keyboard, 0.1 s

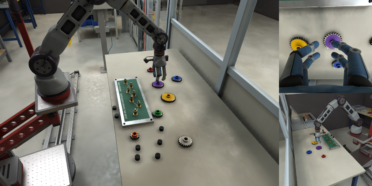R 118 614 976, 5 100 1, -21 0 98, 33, tips 19 -24 146, 18 24 146, -18 24 146, -18 -24 147. Base. Camera 1548, 0 60 80, 100 0 0

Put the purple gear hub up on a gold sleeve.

> d4 f9 w8 l1 x1
